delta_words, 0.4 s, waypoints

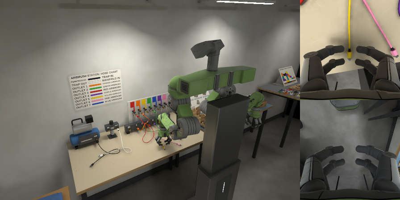R 816 787 1271, 0 100 0, -41 0 91, 25, tips 18 -21 131, 18 21 130, -18 21 131, -18 -21 131. L 92 948 1266, 0 100 0, 97 0 23, 26, tips 18 21 131, 18 -21 130, -18 -20 131, -18 21 131. Base. Camera 982, -1 39 92, 100 3 0

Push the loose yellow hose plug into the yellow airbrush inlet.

R left 1 away 1 tipaway 0 open 1t500499500i500500500m500500500r500500500 L left 1 down 32 away 1 ccw 1 close 3t500497500i500503500m500503500r500497500 B500500500
